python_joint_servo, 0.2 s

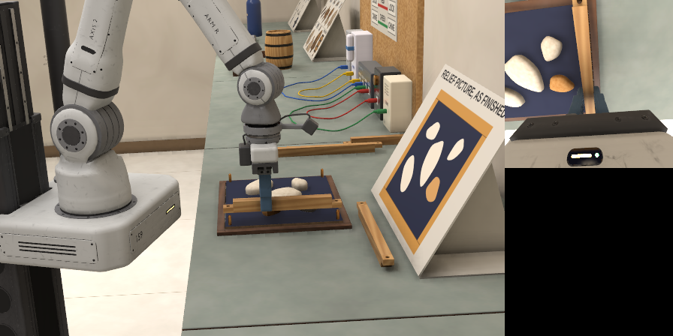R joints 2 13 133 0 34 -21, 425 -14 53, 0 0 -100, 31 -95 0, 17. Torso joints 411. Camera 816 -1291 533, -29 91 -30, 95 29 -5
arm.servo_j([0.040, 0.230, 2.319, 0.005, 0.595, -0.362])
arm.gripper.move(0.017)
torso.move(0.411)

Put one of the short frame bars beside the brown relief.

arm.servo_j([0.042, 0.236, 2.317, 0.001, 0.590, -0.360])
arm.gripper.move(0.011)
